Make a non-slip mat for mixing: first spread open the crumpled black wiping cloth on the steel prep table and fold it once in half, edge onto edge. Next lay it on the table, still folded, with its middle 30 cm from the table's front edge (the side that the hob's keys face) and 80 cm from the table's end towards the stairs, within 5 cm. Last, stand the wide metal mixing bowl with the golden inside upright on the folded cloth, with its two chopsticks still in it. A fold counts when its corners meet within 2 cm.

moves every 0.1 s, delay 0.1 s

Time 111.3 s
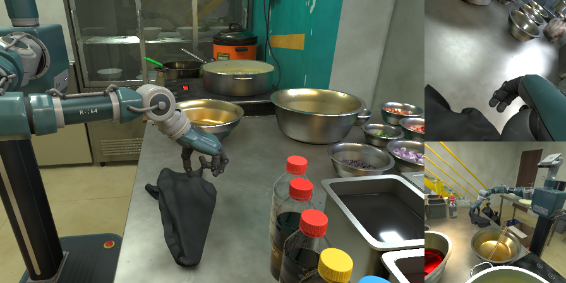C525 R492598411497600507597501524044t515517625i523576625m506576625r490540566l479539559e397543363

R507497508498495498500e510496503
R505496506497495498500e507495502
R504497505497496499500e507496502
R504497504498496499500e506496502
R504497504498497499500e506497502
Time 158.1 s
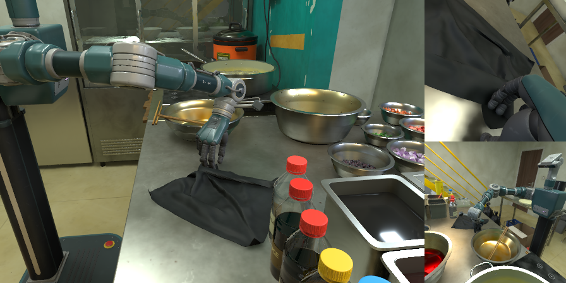C525 R500612446500600499444499417033t515523624i524571625m506571625r490541566l478539559e454536422

Rt500504500i500495500m500495500
Rt500504500i500495500m500495500
R499502501t500505500i500496500m500495500
Rt500505500i500496500m500495500
Rt500505500i500496500m500495500
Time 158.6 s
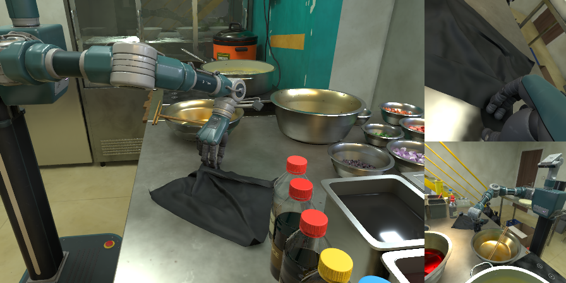C525 R500612446500600499444499417017t515531625i524563625m506562625r490541566l478539559e454536421

Rt500505500i500496501m500495500
Rt500505500i500496501m500495500
Rt500505500i500495500m500495500
Rt500505500i500494500m500495500
Rt500505500i500494500m500495500
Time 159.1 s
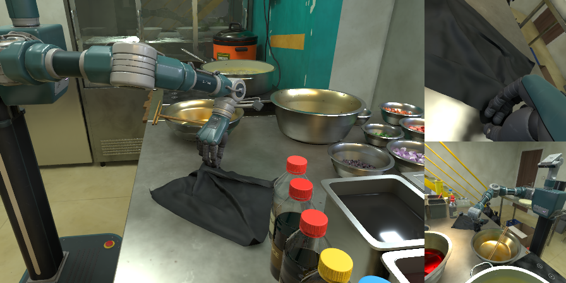C525 R500612446500600499445499417004t515537625i524557625m506555625r490541566l478539559e454536421

Rt500506500i500495500m500495500
Rt500506500i500494500m500495500
Rt500506500i500494499m500495500
Rt500506499i500497499m500499499
Rt501519492i497491496m499492495r500500499l501501499
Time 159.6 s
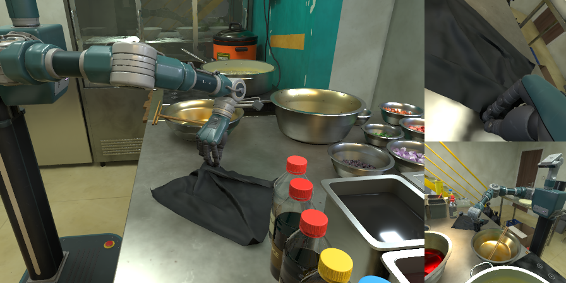C525 R500612446500600500445500417000t515541626i525550626m506550626r490541566l478539559e453536421

Rt504535484i494484493m498483491r500500497l501501498
Rt506543476i492480490m497478487l501500497
Rt506539478r500500497l501500497
Rt506539477r500500497
Rr500500497l500500498
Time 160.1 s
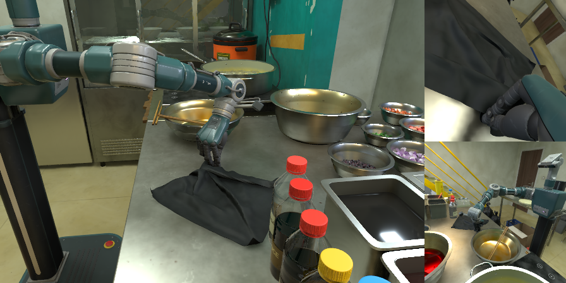C525 R500612446500600500445500417000t515549624i524546624m506546625r490541562l479539556e453536421

Rr500500497l500500498
R499501501500499500500l500500498
R499496502500494500500r500501497l500501498
R499491503499489500500l500501498
R499486504499486500500
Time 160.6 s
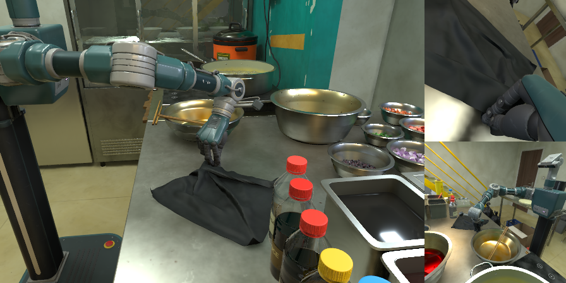C525 R500611447500600500449500414000t515549624i525546624m506546625r490541558l479540553e453536421

R499485505500485500500r499501498l500501499
R500485505500485500500l500501499
R500486504500486500500r499501499l500501499
R499491503500491500500r500501499
R499496501
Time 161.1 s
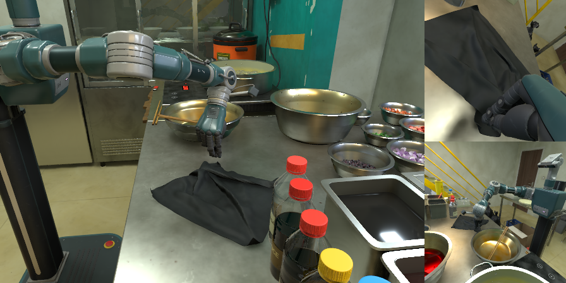C525 R500604448500600500473500404000t515549624i525546624m506546625r490542556l478541551e452530419

Rt500494501i499504501m500504500r500499503l501499503
Rt499494500i500504501r500498506l501498505
Ri500503501m500504501r500498507l501498506
Rt499502498i499498499m499500500
Rt500504498i499496499m499499500r500501497l500501498
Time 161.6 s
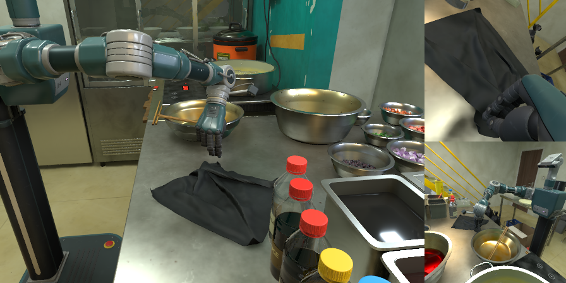C525 R500604448500600500473500404000t516547623i525551626m506548624r490540562l479539556e452530419

Rt500498500i500499500m499502501r500500497l501500498
Rr500500497l500501498
Rt499497500i500501500m500504502r500500501
Rl500500501
Rt499498500m499503502r500500502
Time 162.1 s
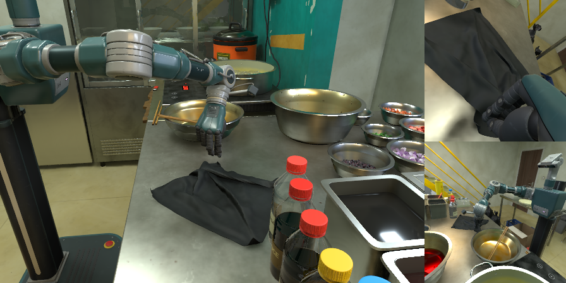C525 R500604448500600500473500404000t515546622i525549625m505548624r490541560l479540554e452530419

Ri502502501r500500501
R499500501500502500500t499497500i503504501m498504502r500500501l500500501
R499501500500504500500t499495500i503508502m499506502r500500502l500500502
R499502500500505500500t499487501i502510502m499512503r500500503
R499502499500505499500t499490501i503511502r500500502l500500502e502501504
R498502499500506499500t500491501i501511502m501507500r500500502l500500502
